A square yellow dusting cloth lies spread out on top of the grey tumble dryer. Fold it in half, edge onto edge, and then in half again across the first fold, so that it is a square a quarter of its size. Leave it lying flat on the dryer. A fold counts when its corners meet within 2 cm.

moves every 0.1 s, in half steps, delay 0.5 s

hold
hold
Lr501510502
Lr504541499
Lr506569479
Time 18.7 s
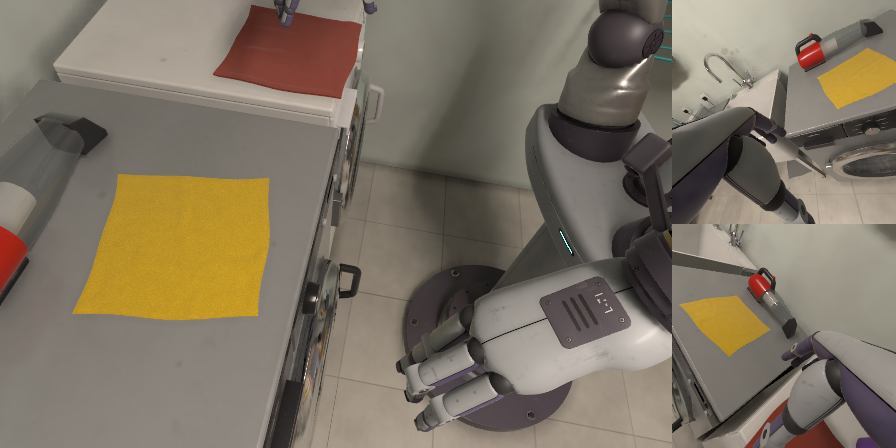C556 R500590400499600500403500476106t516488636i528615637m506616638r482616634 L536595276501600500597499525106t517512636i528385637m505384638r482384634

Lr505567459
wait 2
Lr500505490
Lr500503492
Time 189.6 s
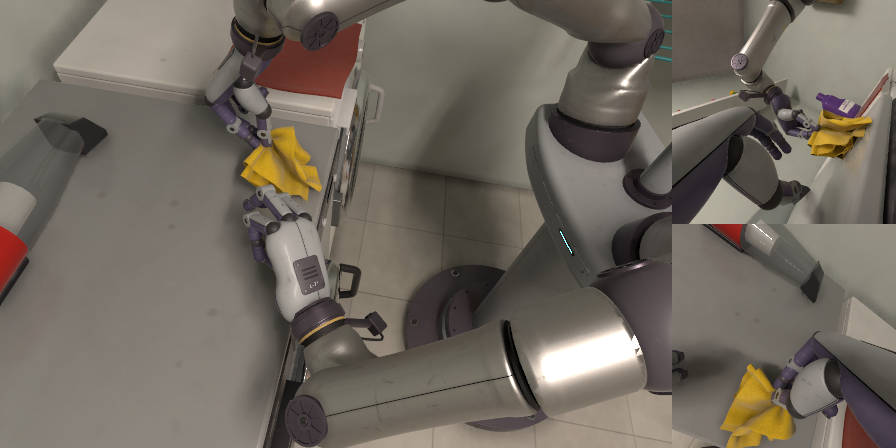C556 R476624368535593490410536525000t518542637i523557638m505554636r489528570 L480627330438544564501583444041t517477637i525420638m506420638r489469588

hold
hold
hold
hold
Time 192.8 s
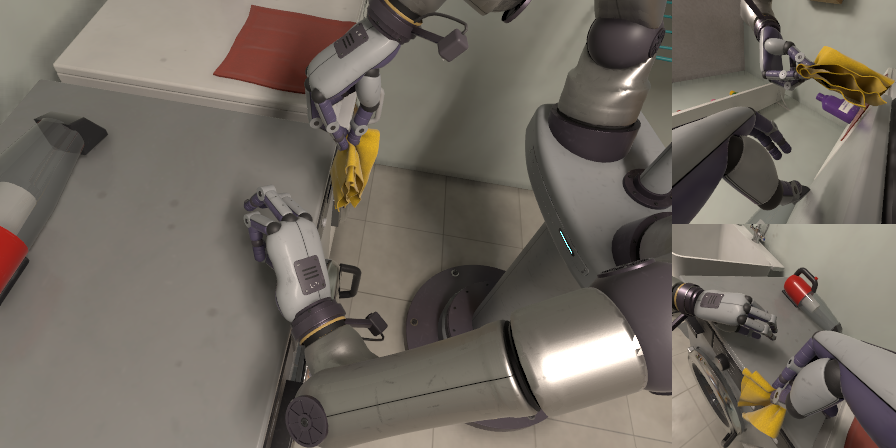C556 R507610356510599497403509478000t519542637i523557639m505552636r489528570 L480627330438544564501583444041t517477637i525420638m506420638r489469588

hold
hold
hold
hold
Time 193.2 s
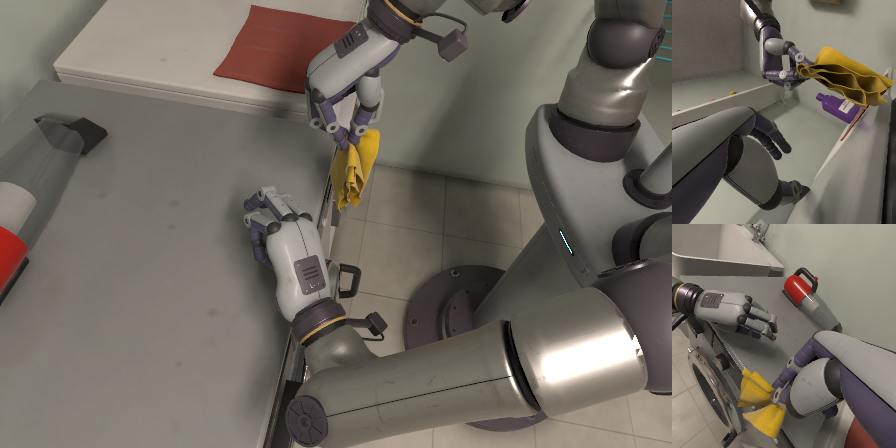C556 R507610356510599497403509478000t519542637i523557639m506552636r489528570 L480627330438544564501583444041t517477637i525420638m505420638r489469588

hold
hold
hold
hold
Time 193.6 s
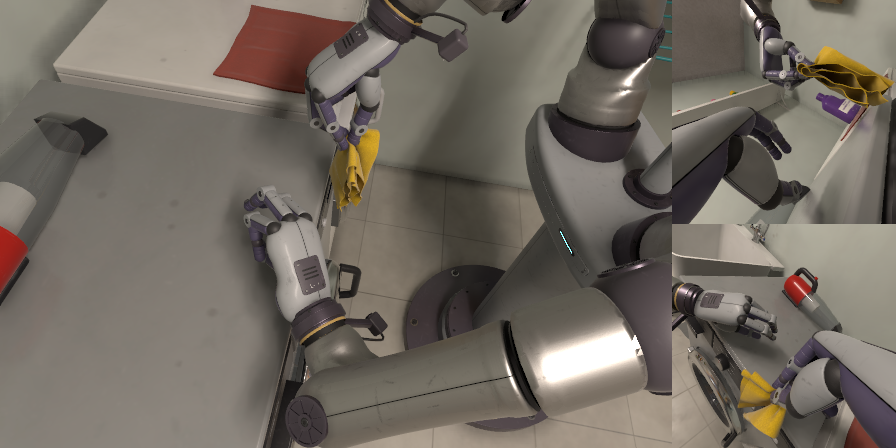C556 R507610356510599497403509478000t519542637i523557639m506552636r489528570 L480627330438544564501583444041t517477637i525420638m506420638r489469588

hold
hold
hold
hold
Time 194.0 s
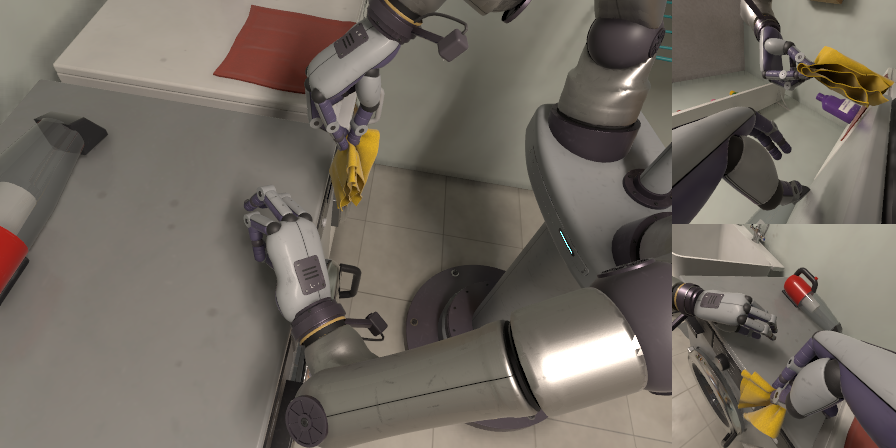C556 R507610356510599497403509478000t519542637i523557639m506552636r489528570 L480627330438544564501583444041t517477637i525420638m505420638r489469588

hold
hold
hold
hold
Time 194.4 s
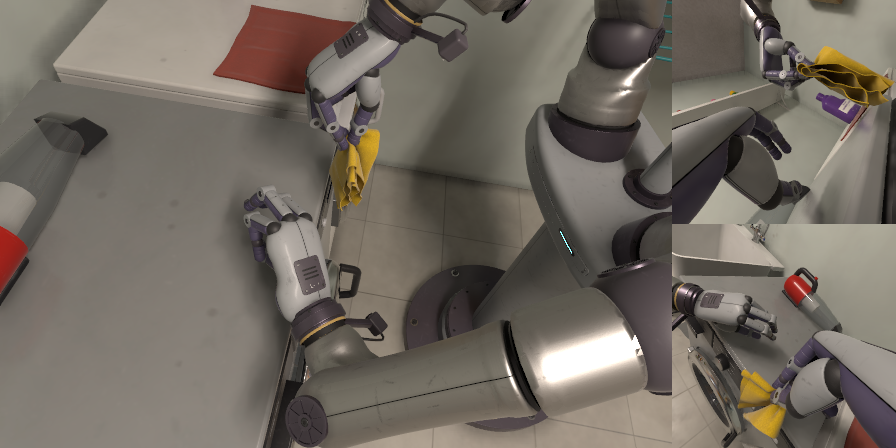C556 R507610356510599497403509478000t519542637i523557639m505552636r489528570 L480627330438544564501583444041t517477637i525420638m505420638r489469588

hold
R504508498496494494500
R508518498492488486500
R504530500490486482500
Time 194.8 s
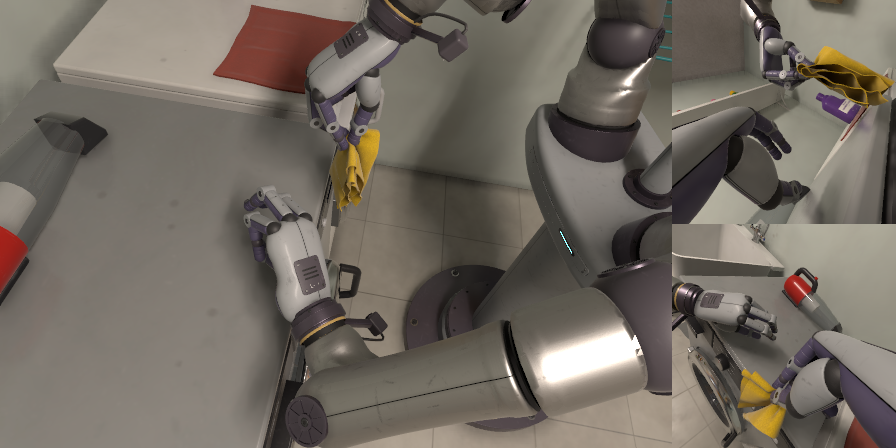C556 R507610356510599497403509478000t519542637i523557639m506552636r489528570 L480627330438544564501583444041t517477637i525420638m506420638r489469588

R496538500488488480500
R484540504488490482500
R474538508490494484500
R464534516494498488500
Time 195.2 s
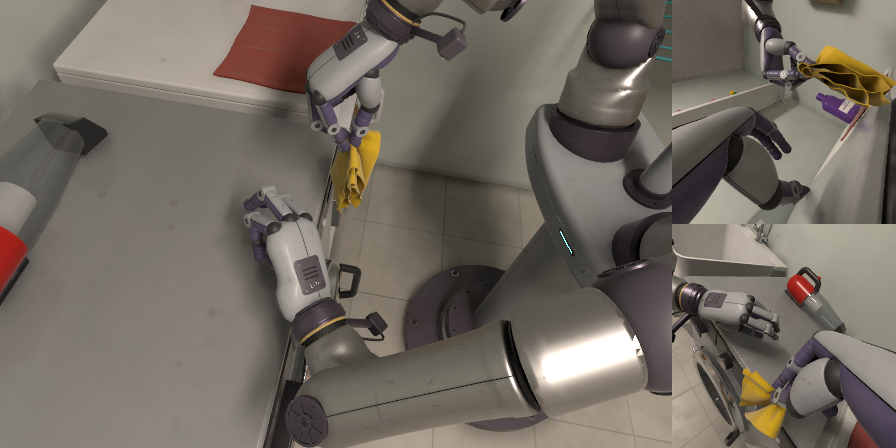C556 R508611356515599495404513474000t519542637i523557639m505552636r489528570 L480627330438544564501583444041t517477637i525420638m506420638r489469588

R454532520
R444528523498500498500
R438524523
R434524525502500502500
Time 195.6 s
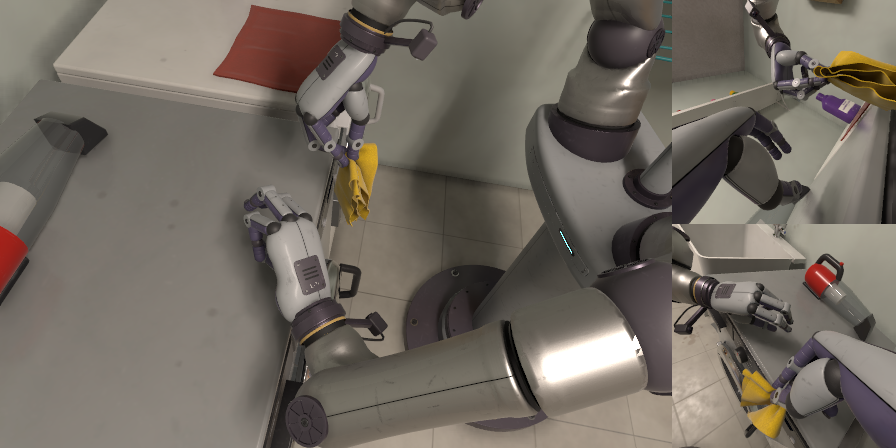C556 R507619356527596489409522466000t519542637i523557639m505552636r489528570 L480627330438544564501583444041t517477637i525420638m506420638r489469588

R438522525502500504500
R460514518
hold
hold
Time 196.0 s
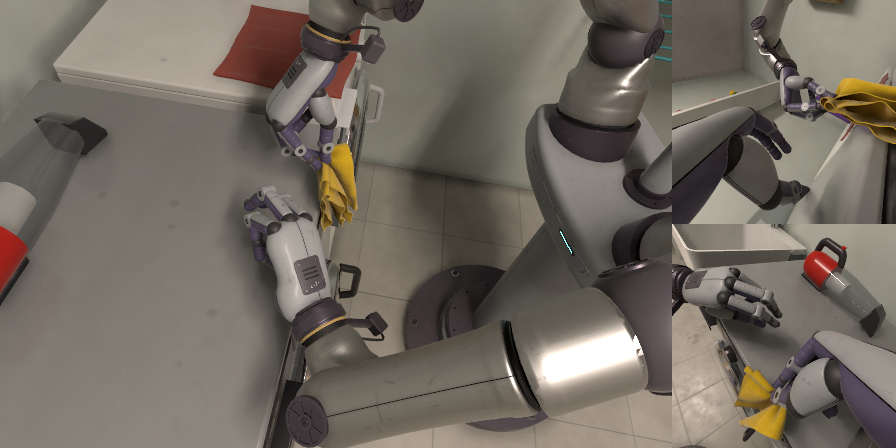C556 R495626361532594487410525465000t519542637i523557639m506551635r489528570 L480627330438544564501583444041t517477637i525420638m506420638r489469588

hold
hold
hold
hold
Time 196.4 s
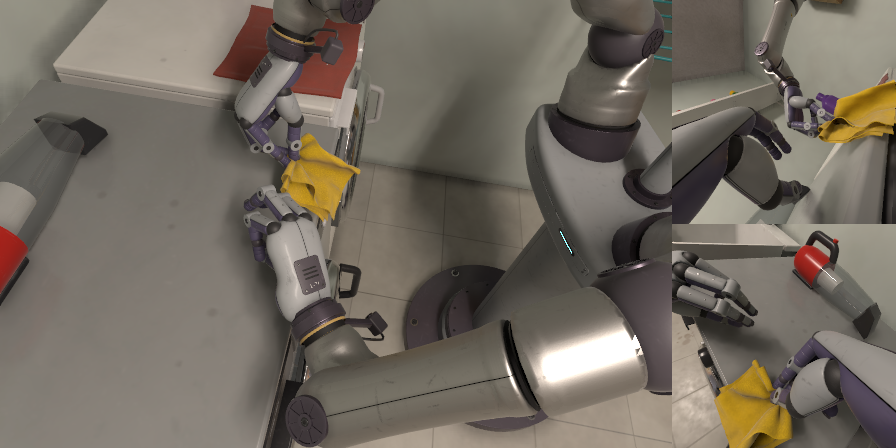C556 R486629365530594488410524465000t519542637i523557639m506551635r489528570 L480627330438544564501583444041t517477637i525420638m506420638r489469588

hold
hold
hold
hold
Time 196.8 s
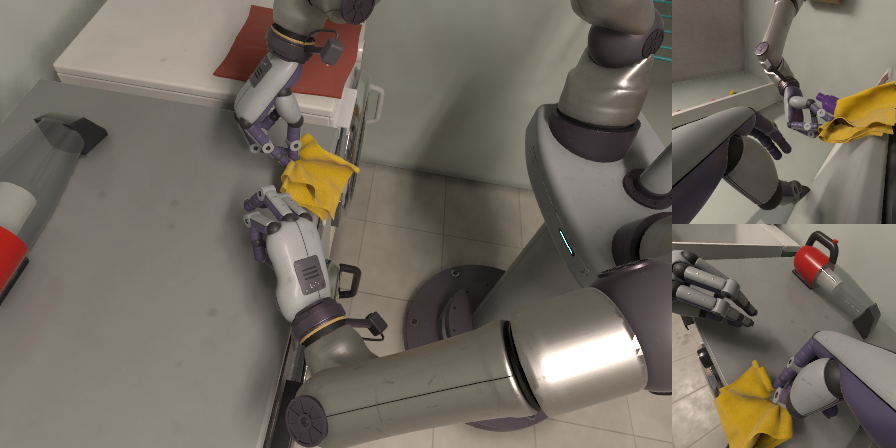C556 R486629364530595488410524465000t519542637i523557639m505551635r489528570 L480627330438544564501583444041t517477637i525420638m506420638r489469588

hold
hold
R482506508502500504500
R464514516504500508500
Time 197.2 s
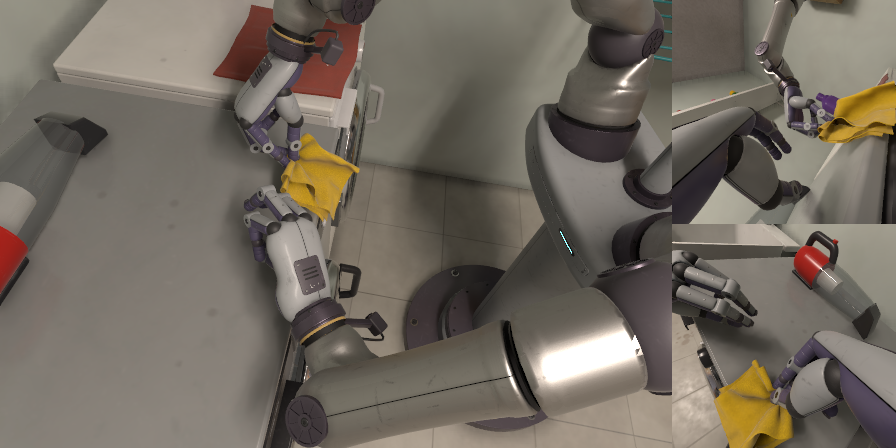C556 R486629364530595488410524465000t519542637i523557639m506551635r489528570 L480627330438544564501583444041t517477637i525420638m505420638r489469588

R452518520504500510500
R446518521504500512500
R444520523506500512500
R446516521506500514500
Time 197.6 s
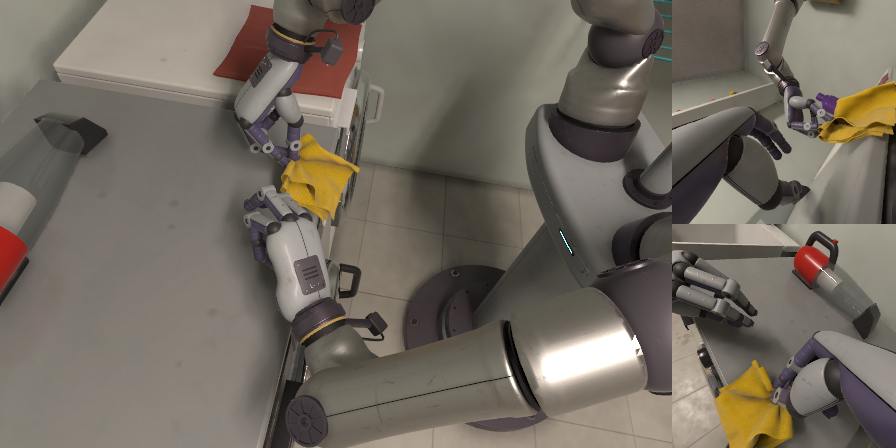C556 R484629365529595488409523465000t519542637i523557639m506551635r489528570 L480627330438544564501583444041t517477637i525420638m506420638r489469588

R452512518504500512500
R460510516504500510500
R472508510504500508500m500486491
R482502508502500506500
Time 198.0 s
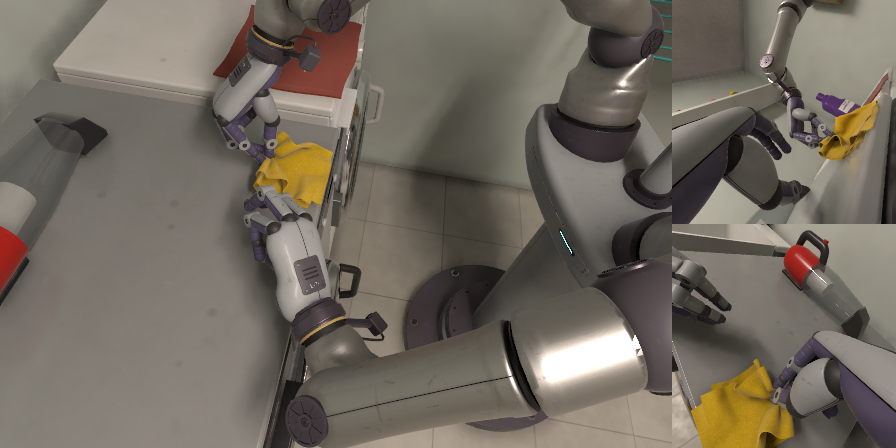C556 R473634370521597492408517466000t519542637i523557639m506551635r489528570 L480627330438544564501583444041t517477637i525420638m505420638r489469588

R490502504
hold
hold
hold
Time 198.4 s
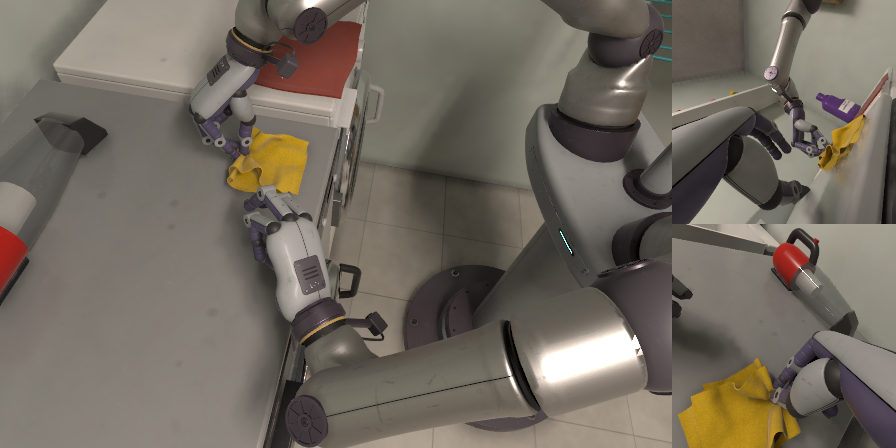C556 R465636373515599494407512466000t519542637i523557639m505551635r489528570 L480627330438544564501583444041t517477637i525420638m505420638r489469588

R496498498t502537482i498479490m500488492r500500501
R490498498t500524491i499488495m500496497r500500508
R488500496t498503498i500503498m500510501r500500513
R490502498502502502500t497501500i500503499m500508502r500501513
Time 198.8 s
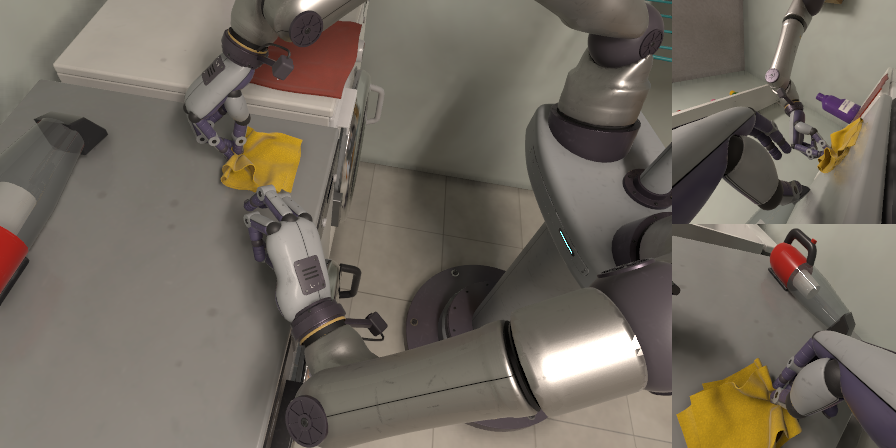C556 R463636374513599495407511466000t519542637i523557639m505551635r489528570 L480627330438544564501583444041t517477637i525420638m505420638r489469588

R490502498508510512500t497494500i501508499m500513502r500503510
R488498500512518522500t498486501i501513499m500515502
R488496502508522526500t499486500i501512500m500513501
R484498506500522524500t500492500m500507500
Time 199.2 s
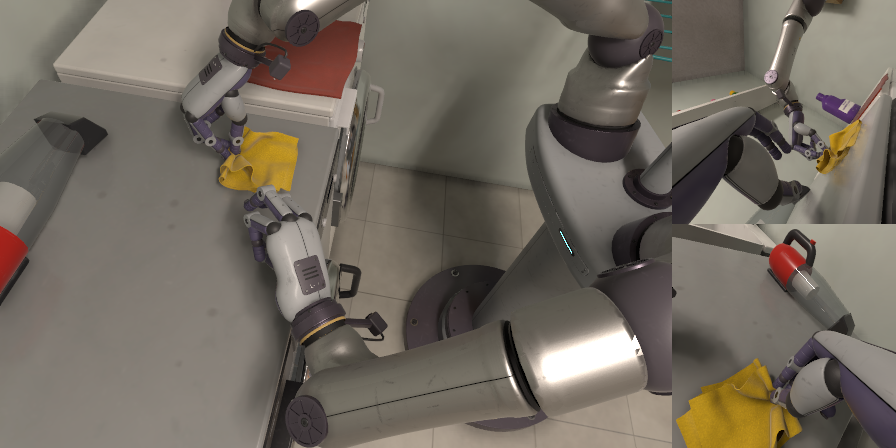C556 R461636373513599495407511466000t519543637i523559639m506554636r489528578 L480627330438544564501583444041t517477637i525420638m506420638r489469588

R482500508496522522500
R480502508496522520500
R480502508498520516500
R480504508498518512500
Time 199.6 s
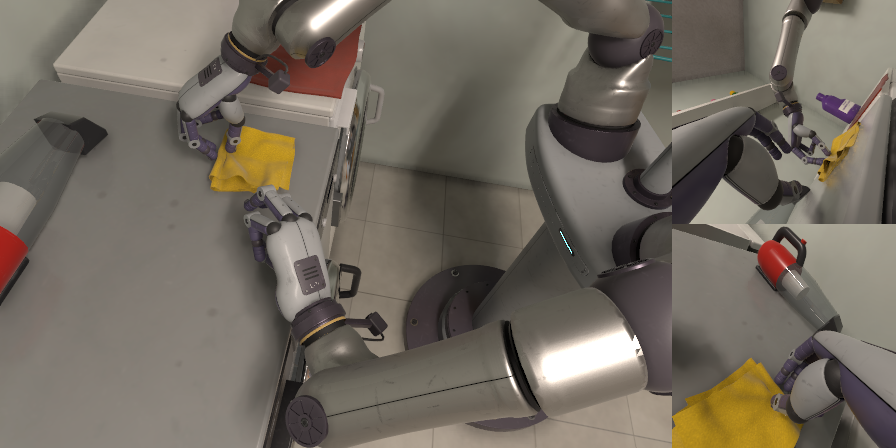C556 R458636374500600500403500478024t516532637i524572637m506572638r489531588 L480627330438544565501583444041t517477637i525420638m506420638r489469588

R488504506498512508500
hold
hold
hold
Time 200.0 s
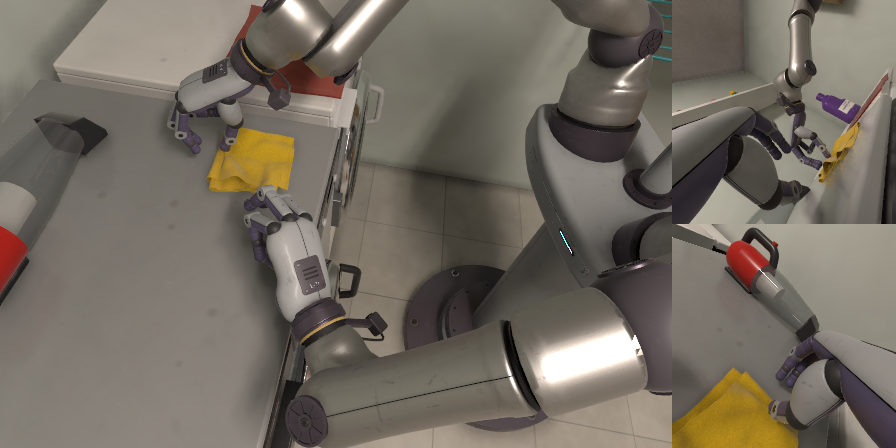C556 R454636375487599499401487491029t516529637i525574638m505574638r489531588 L480627330438544565501583444041t517477637i525420638m506420638r489469588

R502484498500502496500t500499500m500501500
R508468496500504492500
R522458492500504492500
R538456490500504490500
